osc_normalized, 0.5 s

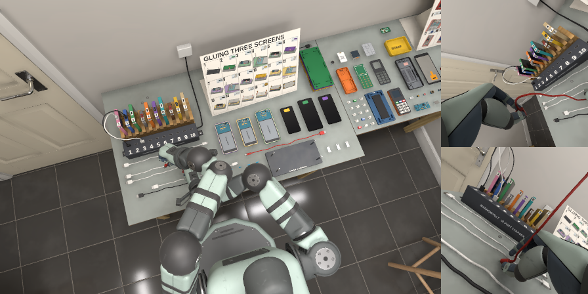R 494 125 29, 32 24 -91, 95 -10 31, 8, tips 13 25 104, 13 53 105, 6 37 62, -8 34 55. L 482 156 312, -19 36 -91, -88 -47 0, 0, tips 13 -32 104, 14 -47 105, 6 -38 52, -8 -36 47. Base. Camera 243 69 1253, 25 -9 -96, -28 -96 2

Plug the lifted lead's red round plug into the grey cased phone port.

[0.000, 0.000, 0.000, 0.000, 0.000, 0.000, 0.79, 0.001, 0.005, -0.001, 0.002, 0.000, 0.002, -0.001, -0.001, 0.001, -0.008, 0.000, -0.003, 0.000, 0.000, 0.000, 0.000, 0.000, 0.000, 1.00, 0.000, 0.000, 0.000, 0.000, 0.000, 0.000, 0.000, 0.000, 0.000, 0.000, 0.000, 0.000, 0.000, 0.000, 0.000]
